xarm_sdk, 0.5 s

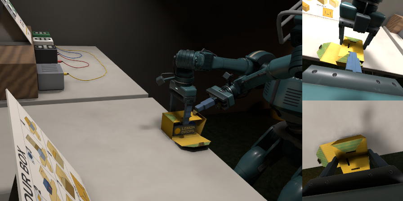R 569 -35 70, 0 0 -100, 1 -100 0, 89. L 486 -35 92, 92 1 -40, 1 -100 0, 0. Base. Camera 1059 760 474, -40 -85 -36, -92 39 9
right.set_servo_cartesian([568.7, -34.5, 69.7, 179.9, 0.1, 0.6])
right.set_gripper_position(684)
left.set_servo_cartesian([486.2, -34.7, 91.6, 179.9, -66.7, 0.5])
left.set_gripper_position(0)
base.move(0.0, 0.0, 0.0)

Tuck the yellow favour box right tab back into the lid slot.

right.set_servo_cartesian([568.7, -34.7, 69.9, 180.1, 0.1, 0.6])
right.set_gripper_position(670)
left.set_servo_cartesian([498.9, -34.0, 89.7, 180.0, -65.2, 0.4])
left.set_gripper_position(1)
base.move(0.1, 0.0, 0.0)
